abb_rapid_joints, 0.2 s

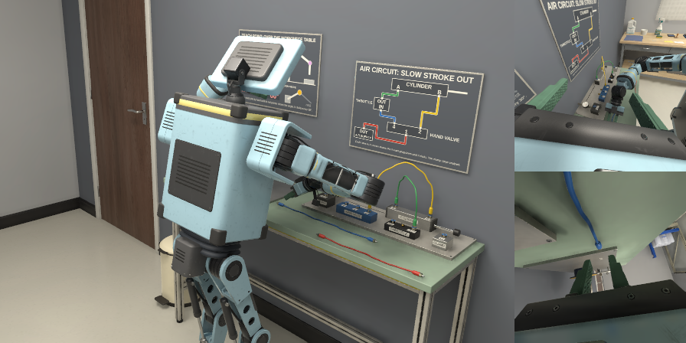R joints 73 35 -87 106 87 -36 148, 390 26 62, 0 78 -62, -100 -1 -1, 30. L joints 80 55 -23 122 -70 66 -17, 389 159 499, 34 -88 -32, -93 -26 -26, 110. Torso joints 499. Base. Camera -1138 -1263 812, 68 66 -31, 70 -71 2
T_ROB_R: MoveAbsJ [72.6,35.0,-87.2,106.5,86.9,-35.8,148.0], vmax, fine, tool0;
T_ROB_R: g_MoveTo 29.6;
T_ROB_L: MoveAbsJ [80.3,55.0,-22.9,122.3,-70.5,66.1,-16.7], vmax, fine, tool0;
T_ROB_L: g_MoveTo 110.0;
Set_torso [499.1];
Set_base [0.0,0.0,0.0];

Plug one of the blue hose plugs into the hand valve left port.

T_ROB_R: MoveAbsJ [72.1,32.9,-87.5,104.7,85.7,-35.3,148.6], vmax, fine, tool0;
T_ROB_R: g_MoveTo 21.6;
T_ROB_L: MoveAbsJ [80.2,55.1,-22.9,122.3,-70.4,66.1,-16.8], vmax, fine, tool0;
